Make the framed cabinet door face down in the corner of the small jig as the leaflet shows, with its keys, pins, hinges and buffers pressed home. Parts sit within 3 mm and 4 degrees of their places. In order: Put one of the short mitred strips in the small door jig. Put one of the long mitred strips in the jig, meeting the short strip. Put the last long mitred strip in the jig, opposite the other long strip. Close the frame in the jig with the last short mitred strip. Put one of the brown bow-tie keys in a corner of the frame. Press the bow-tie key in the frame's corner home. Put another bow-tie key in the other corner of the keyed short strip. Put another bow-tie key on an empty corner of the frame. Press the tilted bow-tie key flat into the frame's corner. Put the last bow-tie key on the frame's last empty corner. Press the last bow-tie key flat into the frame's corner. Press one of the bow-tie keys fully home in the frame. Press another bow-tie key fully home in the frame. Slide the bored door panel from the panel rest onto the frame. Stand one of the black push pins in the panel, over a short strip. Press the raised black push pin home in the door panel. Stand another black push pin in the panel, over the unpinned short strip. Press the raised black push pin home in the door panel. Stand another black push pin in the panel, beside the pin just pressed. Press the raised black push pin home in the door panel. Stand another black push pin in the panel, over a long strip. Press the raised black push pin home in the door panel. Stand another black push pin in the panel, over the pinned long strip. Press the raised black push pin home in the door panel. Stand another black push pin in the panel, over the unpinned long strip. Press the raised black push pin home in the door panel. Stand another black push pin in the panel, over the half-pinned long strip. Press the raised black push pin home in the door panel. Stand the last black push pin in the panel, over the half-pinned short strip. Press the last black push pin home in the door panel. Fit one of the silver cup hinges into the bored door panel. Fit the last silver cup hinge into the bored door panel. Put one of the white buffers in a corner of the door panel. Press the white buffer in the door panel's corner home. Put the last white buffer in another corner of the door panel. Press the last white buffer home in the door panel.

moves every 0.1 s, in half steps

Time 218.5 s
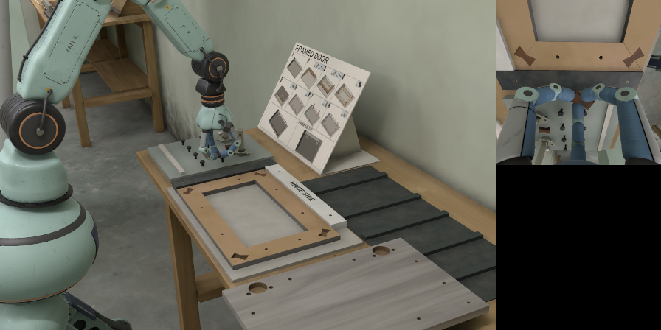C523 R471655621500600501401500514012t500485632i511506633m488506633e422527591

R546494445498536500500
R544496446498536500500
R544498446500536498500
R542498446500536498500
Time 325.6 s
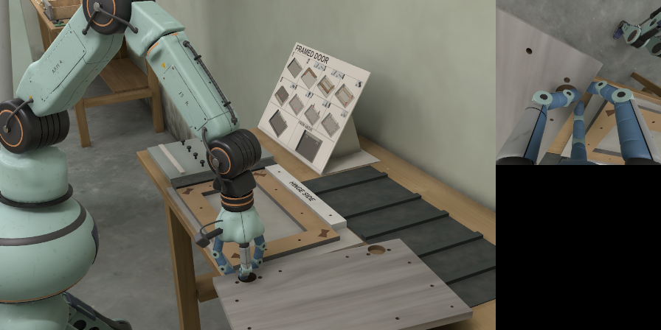C523 R488663499500600500478500598017t500495642i519511647m480512648e438540537

R493500512500506502500
R493500512500506500500
R493500512500506500500
R493502512500506500500
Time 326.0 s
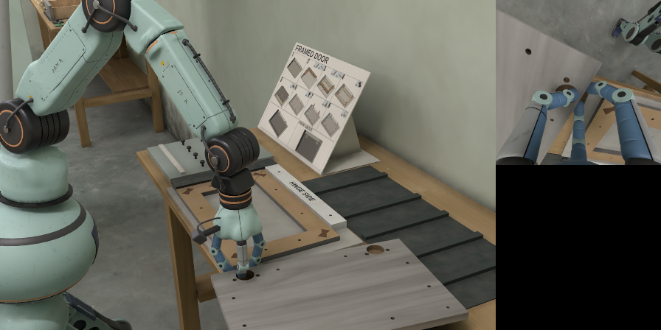C523 R487663501500600500482500598017t500495643i519511646m481512647e437539538

R493502514500508500500
R493502514
R493502514500506502500i502502501m499499499
R493502514500506502500i503503501m499498499
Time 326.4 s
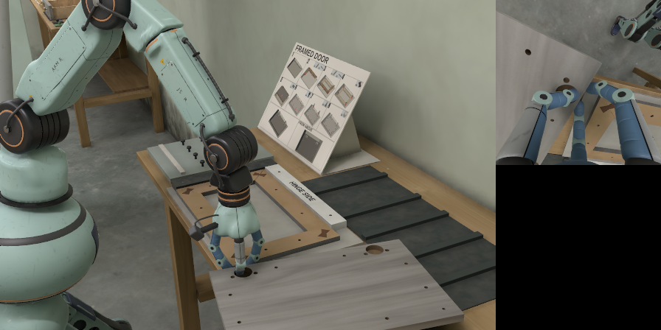C523 R486663503500600500487500599018t500495642i519511647m480514647e437538540

R493502514500506500500i504503501m499496498
R493502514500506500500m499493498
R493502514500506500500i500499500m499491498
R493500514500506500500i498498500m500489499
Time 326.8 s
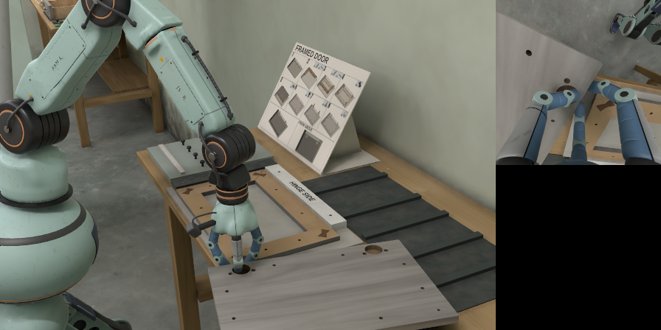C523 R485663506500600499491501600020t500496642i522513647m480514646e436537541

R491500515502506500500
R493502514502506501500
R493502514500506502500
R493502514500506500500
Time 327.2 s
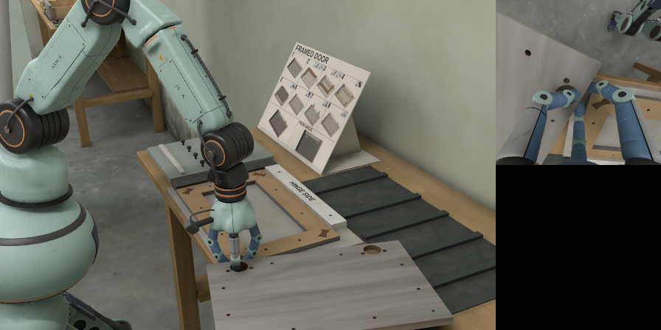C523 R484663508500600500494500600019t500495642i520512647m480513647e436536542

R493500512500506500500
R494502510
R498502507500504500500
R497502505
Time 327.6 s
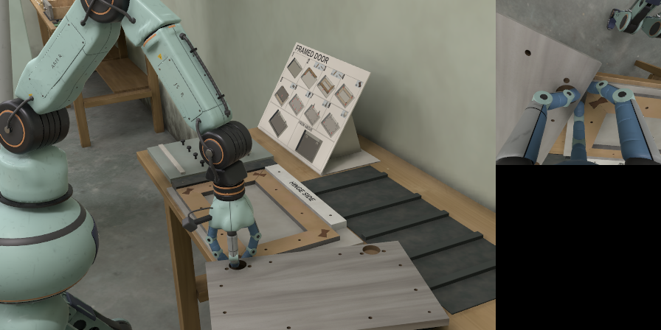C523 R484663510500600500497500600019t500495642i520512647m480513647e436535543

hold
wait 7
R497502505
R496502507500502502500
R494502510500504502500
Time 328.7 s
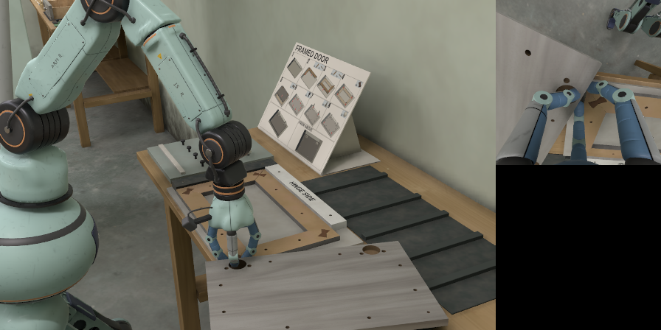C523 R483663510500600500498500600019t500495642i520512647m480513647e435535543

R493500512500506500500
R491500515500506500500
R491502515500506500500
R493502512500506500500
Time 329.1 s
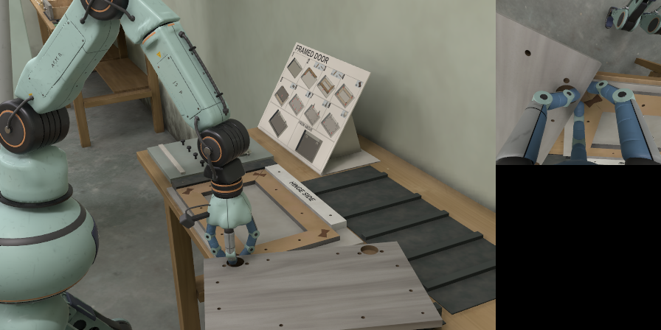C523 R482663513500600500501500600019t500495642i520512647m480513647e435534545

R493502512
R493502512500506502500
R493500512500506502500
R493500512500506500500
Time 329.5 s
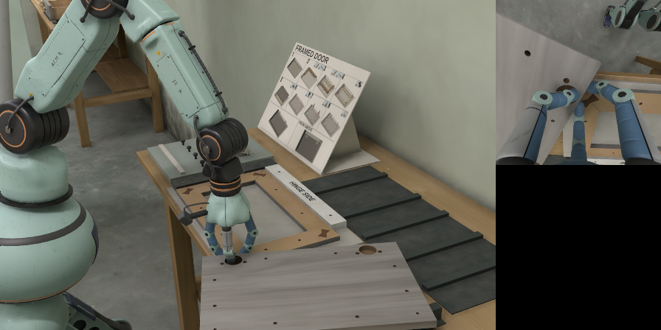C523 R482663515500600500505500600019t500495642i520512647m480513647e434534546

R493502514500506500500
R493502514500506500500
R493500512500506500500
R493500512500506502500
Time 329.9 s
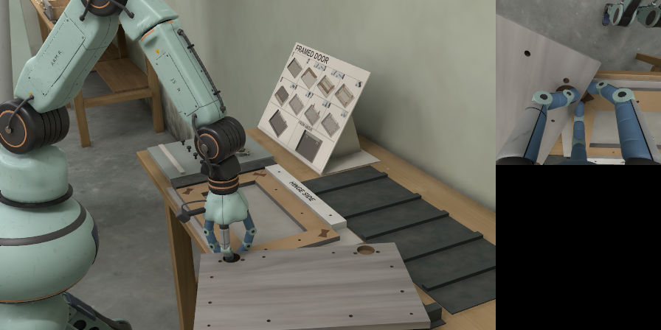C523 R481663517500600500508500600019t500495642i520512647m480513647e434533547

R493500514500506502500
R493500514500506500500
R495498514
R493500514500506500500
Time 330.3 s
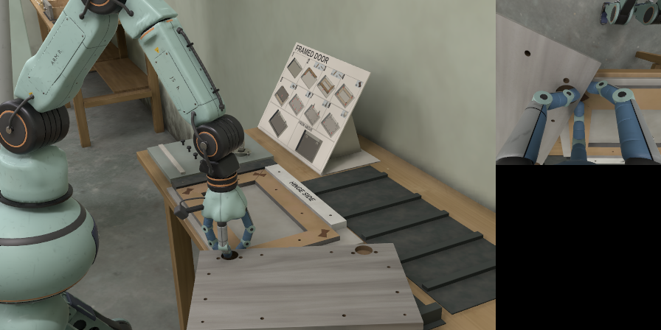C523 R480663519500600500511500599019t500495642i520512647m480513647e433532548

R493502514
R495502514500506500500
R495500514500506500500
R495500512500506502500
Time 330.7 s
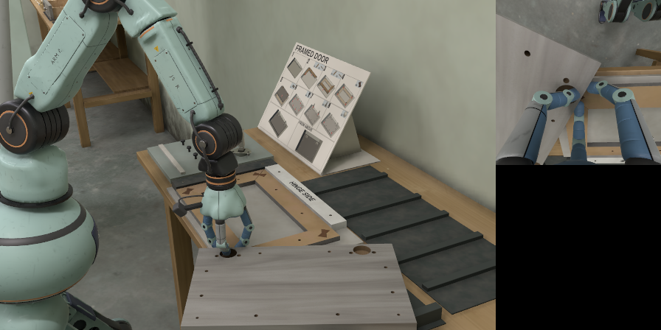C523 R479663522500600500515500599019t500495643i520512647m480513647e433532550

R495500512500506502500
R497500513500504500500
R495500514500504500500
R495498514500506500500
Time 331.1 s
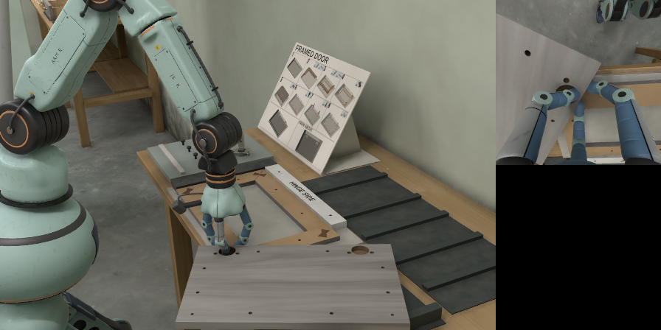C523 R478663524500600500518500598019t500495643i520512647m480513647e433531551

R495498514500506500500
R495498514
R495498514500504500500
R497500511500506500500
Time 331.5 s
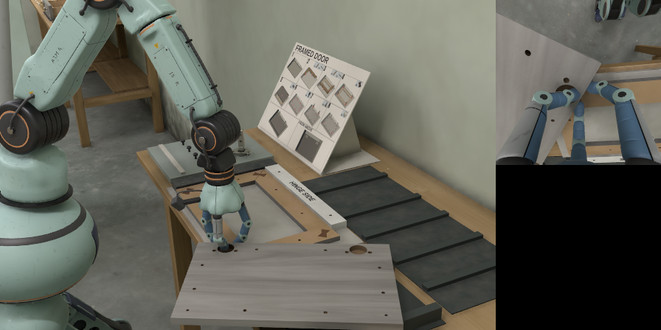C523 R478663527500600500521500598019t500495643i520512647m480513647e432531552

R497500511500506500500
R497498513
R498498515500504500500
R498498515500506500500
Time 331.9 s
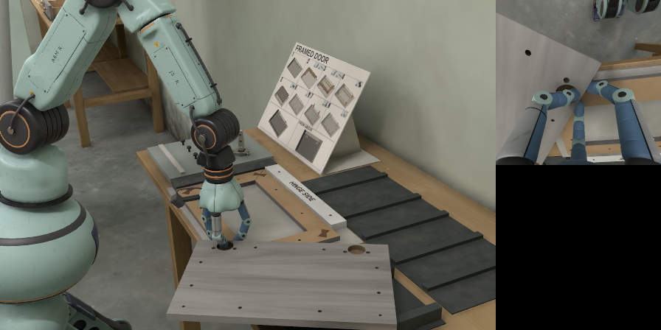C523 R478663529500600500524500597019t500495643i520512647m480513647e432530553

R497500513500506500500
R497500513
R497498513500504500500
R497498513500506500500
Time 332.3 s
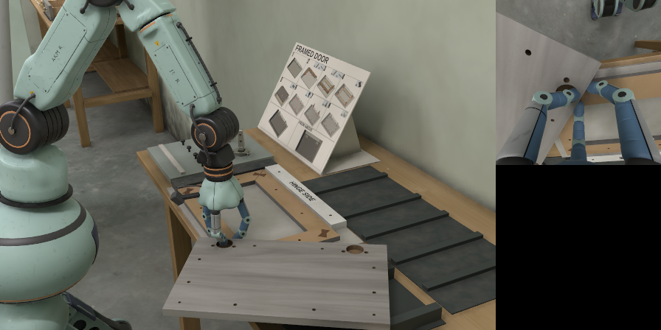C523 R477663532500600500526500596019t500495643i520512647m480513647e432530555

R497498513500506500500
R497498513
R499498513500504500500
R499500511500506500500
